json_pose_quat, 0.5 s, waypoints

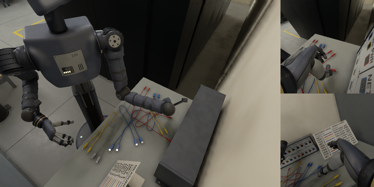R 315 -116 241, 22 86 -46, 97 -14 20, 96, tips 15 -12 123, 21 106 124, 4 106 125, -13 107 122, -28 104 102. L 362 489 133, 8 42 -90, 99 -15 1, 11, tips 17 -28 107, 17 -66 108, 6 -43 74, -10 -40 66, -21 -39 59. Base. Camera 777 26 979, -56 30 -77, 44 90 3
{"right": {"position": [0.315, -0.116, 0.241], "rotation": [0.272, -0.611, -0.597, -0.443], "gripper": 0.096, "thumb": [0.015, -0.012, 0.123], "index": [0.021, 0.106, 0.124], "middle": [0.004, 0.106, 0.125], "ring": [-0.013, 0.107, 0.122], "little": [-0.028, 0.104, 0.102]}, "left": {"position": [0.362, 0.489, 0.133], "rotation": [0.138, -0.739, -0.636, -0.172], "gripper": 0.011, "thumb": [0.017, -0.028, 0.107], "index": [0.017, -0.066, 0.108], "middle": [0.006, -0.043, 0.074], "ring": [-0.010, -0.040, 0.066], "little": [-0.021, -0.039, 0.059]}, "base": [0.000, 0.000, 0.000]}

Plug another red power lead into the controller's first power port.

{"right": {"position": [0.315, -0.115, 0.242]}, "left": {"position": [0.289, 0.518, 0.055], "rotation": [0.210, -0.605, -0.748, -0.174], "gripper": 0.012}}
